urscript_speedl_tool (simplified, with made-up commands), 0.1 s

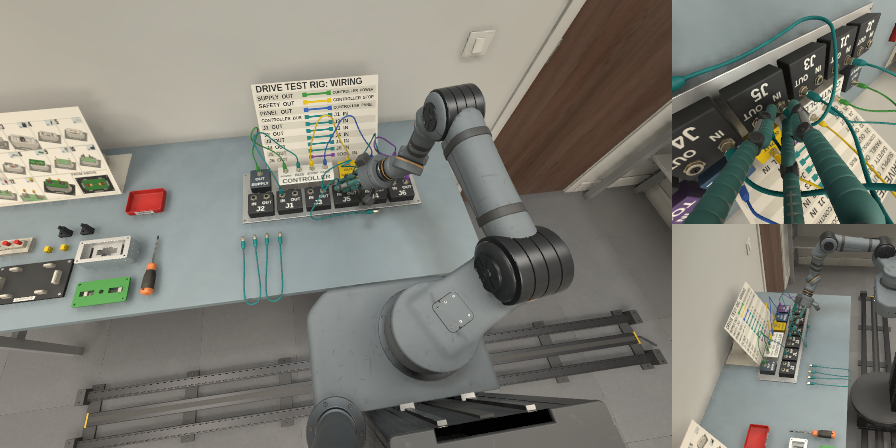R 21 837 591, -59 76 27, -72 -35 -59, 23. Base. Head -8 62. Camera 907, 0 88 47, 100 0 0

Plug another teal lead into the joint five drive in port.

speedl(in_tool([0.000, 0.000, 0.000, 0.00, 0.00, 0.00]), a=5)
rq_move(199)
set_base([0.000, 0.000, 0.00])
set_head([0.00, 0.00])
